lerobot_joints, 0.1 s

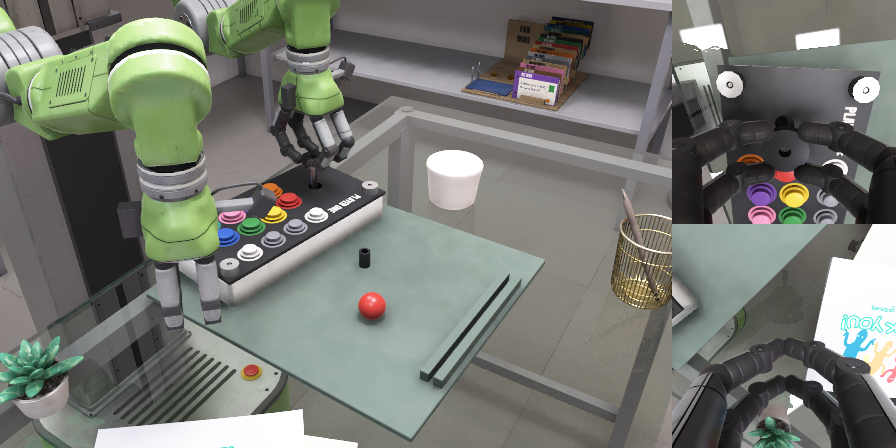R joints 9 -25 84 51 55 -144 91, 461 -261 113, -3 -2 -100, 73 -68 -1, 0, tips 18 -5 147, 18 6 147, -18 6 146, -18 -4 146. L joints -20 -37 65 90 109 161 -62, 359 99 94, 0 0 -100, 98 -18 0, 17, tips 19 17 130, 18 -16 131, -18 -15 130, -18 16 131. Torso joints 669. Base. Camera 871 -600 551, -47 69 -55, 84 55 -2
{"right_j1.pos": 8.6, "right_j2.pos": -25.1, "right_j3.pos": 84.0, "right_j4.pos": 50.6, "right_j5.pos": 55.4, "right_j6.pos": -143.8, "right_j7.pos": 90.8, "right_grip.pos": 0, "right_thumb_x.pos": 18.2, "right_thumb_y.pos": -4.6, "right_thumb_z.pos": 146.8, "right_index_x.pos": 18.4, "right_index_y.pos": 6.1, "right_index_z.pos": 146.6, "right_middle_x.pos": -18.4, "right_middle_y.pos": 6.4, "right_middle_z.pos": 146.3, "right_ring_x.pos": -18.4, "right_ring_y.pos": -4.5, "right_ring_z.pos": 146.1, "left_j1.pos": -19.6, "left_j2.pos": -37.5, "left_j3.pos": 64.9, "left_j4.pos": 89.7, "left_j5.pos": 108.7, "left_j6.pos": 160.7, "left_j7.pos": -61.8, "left_grip.pos": 13, "left_thumb_x.pos": 18.9, "left_thumb_y.pos": 17.2, "left_thumb_z.pos": 130.2, "left_index_x.pos": 18.4, "left_index_y.pos": -15.7, "left_index_z.pos": 131.2, "left_middle_x.pos": -18.4, "left_middle_y.pos": -14.6, "left_middle_z.pos": 130.5, "left_ring_x.pos": -18.4, "left_ring_y.pos": 16.2, "left_ring_z.pos": 130.6, "t1.pos": 669.1, "forward.pos": 0.0, "left.pos": 0.0, "turn_left.pos": 0.0}

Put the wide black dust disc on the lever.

{"right_j1.pos": 8.6, "right_j2.pos": -24.8, "right_j3.pos": 82.8, "right_j4.pos": 51.6, "right_j5.pos": 55.5, "right_j6.pos": -143.9, "right_j7.pos": 90.9, "right_grip.pos": 0, "right_thumb_x.pos": 18.3, "right_thumb_y.pos": 5.5, "right_thumb_z.pos": 142.0, "right_index_x.pos": 18.4, "right_index_y.pos": -8.4, "right_index_z.pos": 139.9, "right_middle_x.pos": -18.4, "right_middle_y.pos": -6.4, "right_middle_z.pos": 140.5, "right_ring_x.pos": -18.4, "right_ring_y.pos": 8.7, "right_ring_z.pos": 140.3, "left_j1.pos": -19.4, "left_j2.pos": -38.0, "left_j3.pos": 65.0, "left_j4.pos": 89.0, "left_j5.pos": 111.7, "left_j6.pos": 157.4, "left_j7.pos": -58.9, "left_grip.pos": 2, "left_thumb_x.pos": 18.8, "left_thumb_y.pos": 15.7, "left_thumb_z.pos": 129.1, "left_index_x.pos": 18.4, "left_index_y.pos": -10.4, "left_index_z.pos": 129.2, "left_middle_x.pos": -18.4, "left_middle_y.pos": -9.9, "left_middle_z.pos": 128.1, "left_ring_x.pos": -18.4, "left_ring_y.pos": 9.2, "left_ring_z.pos": 126.8, "t1.pos": 671.7, "forward.pos": 0.1, "left.pos": 0.0, "turn_left.pos": 0.0}
